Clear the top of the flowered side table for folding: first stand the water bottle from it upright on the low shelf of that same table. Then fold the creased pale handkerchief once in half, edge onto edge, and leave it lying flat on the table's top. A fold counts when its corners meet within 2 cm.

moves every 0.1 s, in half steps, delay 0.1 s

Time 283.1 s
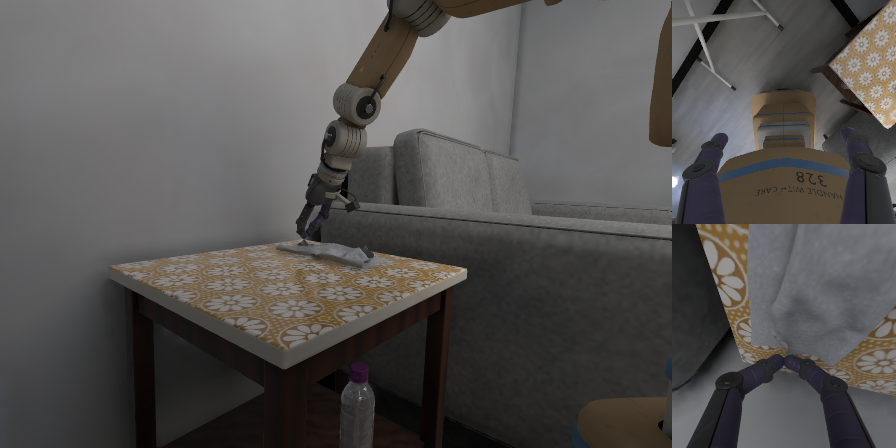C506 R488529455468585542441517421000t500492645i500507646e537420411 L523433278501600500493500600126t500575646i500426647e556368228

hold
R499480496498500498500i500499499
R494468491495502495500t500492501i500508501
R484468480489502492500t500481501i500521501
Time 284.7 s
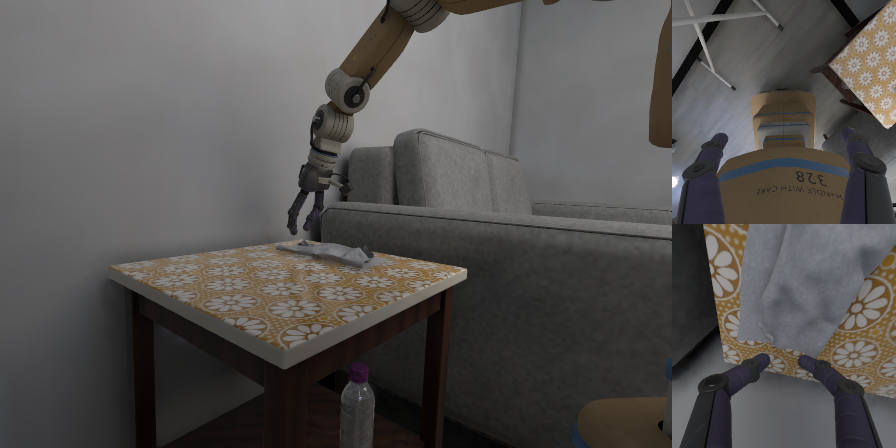C506 R485525452472593522452506412029t500477646i500522647e537419411 L523433278500600500493500600126t500575646i500426647e556368228

R522512521484472507500t500504500i500495500
R517518516489480506500t500507498i500490497
R510522510493488503500t500514495i500480492
R507518506t500502500i500496499
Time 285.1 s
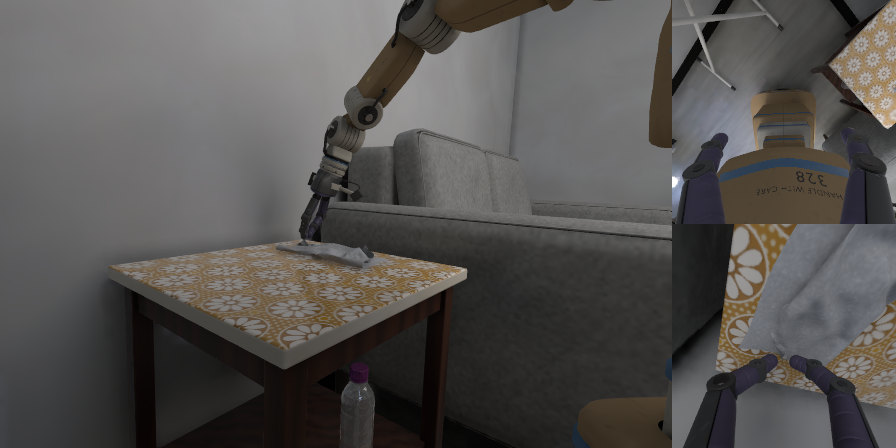C506 R488530456466594507468496405008t500487645i500511645e543426415 L523433278500600500493500600126t500575646i500426647e556368228

R505512503t500495502i500508503
R504504501t500494503i500510504
hold
hold
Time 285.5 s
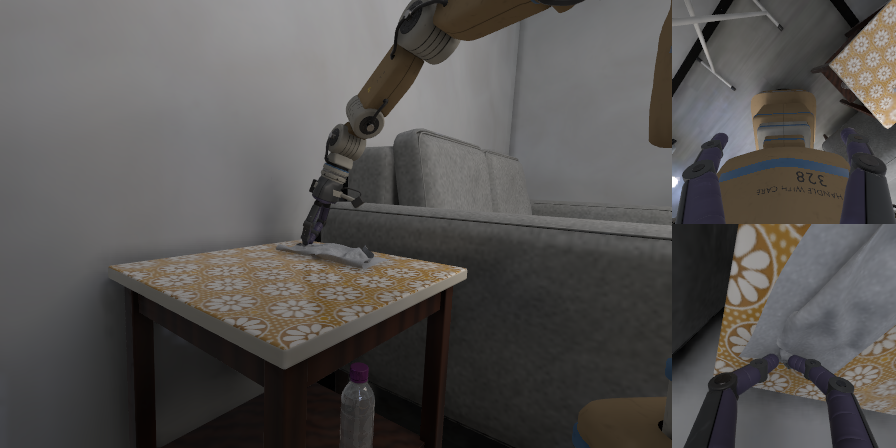C506 R489533457466594506469495405011t500485646i500513646e542431415 L523433278500600500493500600126t500575646i500426647e556368228

hold
hold
hold
R503494495
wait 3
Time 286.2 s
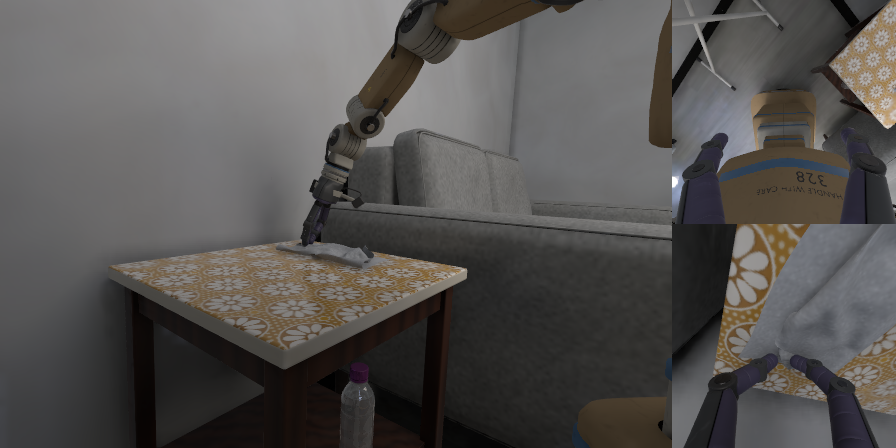C506 R489533456466594506469495405013t500485646i500515646e543430415 L523433278500600500493500600126t500575646i500426647e556368228

R501490496t500496500i500504500
R499486494
R500486492
R502492492
